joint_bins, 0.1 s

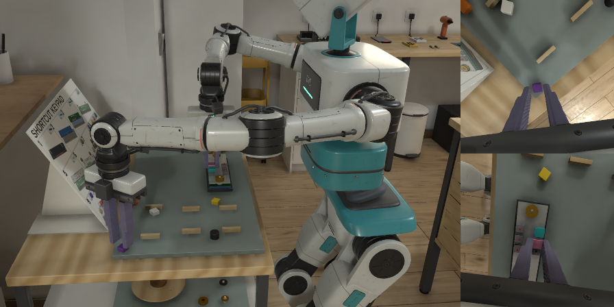R joints 102 17 -99 101 -79 83 -8, 406 -20 64, 0 0 -100, 100 0 0, 19. L joints 96 29 -102 47 -80 87 -107, 622 306 43, 0 0 -100, -83 55 0, 26. Torso joints 329. Base. Camera 460 1183 653, -8 -90 -42, -100 8 1

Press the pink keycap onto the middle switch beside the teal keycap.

128 127 128 127 128 128 128 26 128 128 128 128 128 128 128 53 128 128 128 128
